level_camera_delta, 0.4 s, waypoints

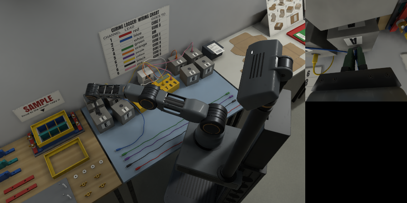R -410 1113 911, -27 87 42, -84 0 -54, 10. Base. Camera 1242, -3 78 62, 100 4 0

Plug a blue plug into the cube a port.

R500512500501499501490 B501500500
